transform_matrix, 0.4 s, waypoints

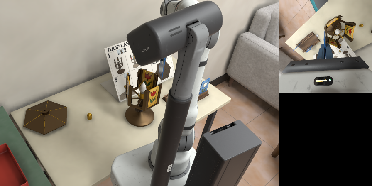R 409 -152 1108, 0 0 -100, 35 94 0, 4. Base. Camera -428 477 1826, 63 -40 -67, -47 -88 8
matrix: -0.936 0.353 0.001 0.409 0.353 0.936 -0.004 -0.152 -0.003 -0.004 -1.000 1.108; gripper: 0.004
base: 0.000 0.000 0.000

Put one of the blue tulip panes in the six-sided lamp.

matrix: -0.942 0.336 -0.001 0.408 0.336 0.942 0.007 -0.150 0.003 0.006 -1.000 1.090
base: 0.001 0.000 -0.001
